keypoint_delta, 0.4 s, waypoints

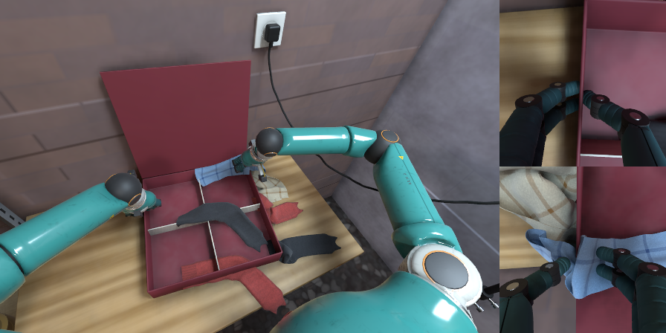R 43 630 552, -18 88 43, -92 0 -39, 30, tips 0 -23 145, 12 24 146, -12 23 146. L -259 659 383, -12 93 36, 95 0 30, 0, tips 0 6 144, 12 -9 146, -12 -9 146. Base. Camera 1447, 6 75 65, 100 -8 0

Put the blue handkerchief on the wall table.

R500500502488500495512500505t500507501i500492500m500494500 L500499500501501500501501500t500474482i500527485m500527485 B500500500
